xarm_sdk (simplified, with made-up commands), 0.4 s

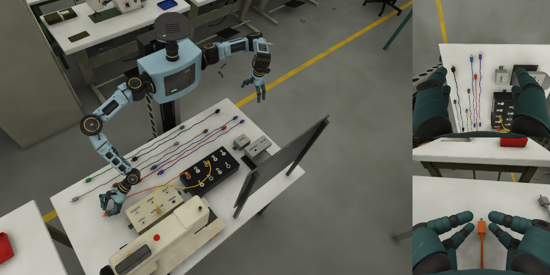R 399 -647 44, 11 -86 -50, -99 -13 0, 20, tips 19 -19 109, 19 18 108, -19 21 131, -19 -21 131. L 372 308 276, 0 0 -100, 100 0 0, 112, tips 19 66 131, 19 -66 131, -19 -66 131, -19 66 131. Base. Camera 969 -558 1306, -41 38 -83, 61 79 6
right.set_servo_cartesian([399.5, -647.4, 44.1, 179.9, -60.0, -82.4])
right.set_gripper_position(153)
right.move_thumb(18.6, -18.7, 108.8)
right.move_index(18.6, 17.5, 107.7)
right.move_middle(-18.6, 21.3, 131.1)
right.move_ring(-18.6, -21.0, 131.5)
left.set_servo_cartesian([371.9, 308.4, 276.1, -179.8, 0.1, 89.9])
left.set_gripper_position(850)
left.move_thumb(18.6, 66.1, 131.0)
left.move_index(18.6, -66.1, 131.0)
left.move_middle(-18.6, -66.1, 131.0)
left.move_ring(-18.6, 66.2, 131.0)
base.move(0.0, 0.0, 0.0)

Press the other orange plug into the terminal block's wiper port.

right.set_servo_cartesian([399.6, -646.6, 33.9, 179.9, -59.9, -82.3])
right.set_gripper_position(157)
right.move_thumb(18.6, -18.8, 108.8)
right.move_index(18.6, 17.5, 108.5)
right.move_middle(-18.6, 21.6, 131.3)
right.move_ring(-18.6, -21.7, 131.3)
base.move(0.2, 0.1, 0.0)
